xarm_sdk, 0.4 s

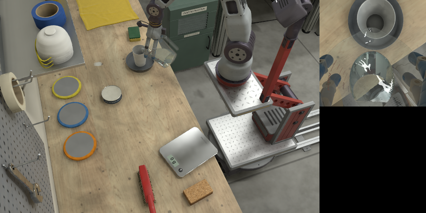R 558 -246 155, 6 -4 -100, -59 -81 0, 117, tips 18 -69 146, 18 64 148, -18 58 148, -18 -64 149. Camera 914 902 1318, -19 -55 -81, -95 32 0
arm.set_servo_cartesian([557.6, -245.9, 154.8, -179.8, -4.3, -35.9])
arm.set_gripper_position(790)
arm.move_thumb(18.4, -69.4, 146.2)
arm.move_index(18.4, 63.8, 148.0)
arm.move_middle(-18.4, 58.5, 148.1)
arm.move_ring(-18.4, -64.0, 149.3)

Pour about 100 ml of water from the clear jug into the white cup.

arm.set_servo_cartesian([553.3, -253.0, 151.6, -179.7, -3.3, -37.9])
arm.set_gripper_position(689)
arm.move_thumb(18.4, -45.3, 151.4)
arm.move_index(18.4, 24.8, 152.0)
arm.move_middle(-18.4, 9.8, 143.8)
arm.move_ring(-18.4, -31.7, 152.3)
